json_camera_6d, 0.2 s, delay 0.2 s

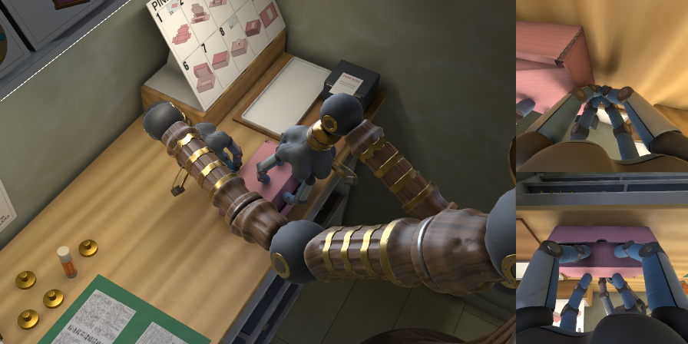R 62 13 1405, -35 43 83, -92 1 -39, 68, tips 0 -43 179, 43 1 179, 0 44 179, -43 0 179. L -70 -7 1481, 44 35 83, -85 45 26, 0, tips 0 7 180, 9 -2 180, 0 -11 179, -10 -1 180. Base. Camera 1983, 4 -64 -77
{"right": {"position": [0.062, 0.013, 1.405], "rotation": [0.181, 0.900, -0.395, -0.920, 0.013, -0.392], "gripper": 0.068, "thumb": [0.000, -0.043, 0.179], "index": [0.043, 0.001, 0.179], "middle": [0.000, 0.044, 0.179], "ring": [-0.043, 0.000, 0.179]}, "left": {"position": [-0.070, -0.007, 1.481], "rotation": [0.281, 0.824, -0.493, -0.853, 0.449, 0.265], "gripper": 0.000, "thumb": [0.000, 0.007, 0.180], "index": [0.009, -0.002, 0.180], "middle": [0.000, -0.011, 0.179], "ring": [-0.010, -0.001, 0.180]}, "base": [0.000, 0.000, 0.000]}

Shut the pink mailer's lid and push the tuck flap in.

{"right": {"position": [0.061, 0.015, 1.408], "rotation": [0.173, 0.906, -0.387, -0.917, 0.005, -0.399], "gripper": 0.066, "thumb": [0.000, -0.043, 0.179], "index": [0.042, 0.003, 0.178], "middle": [0.000, 0.043, 0.178], "ring": [-0.044, 0.000, 0.179]}, "left": {"position": [-0.069, -0.006, 1.481], "rotation": [0.283, 0.823, -0.493, -0.854, 0.450, 0.262], "gripper": 0.000, "thumb": [0.000, -0.017, 0.163], "index": [-0.028, 0.000, 0.153], "middle": [0.000, 0.023, 0.154], "ring": [0.027, 0.000, 0.153]}, "base": [0.000, 0.000, 0.000]}
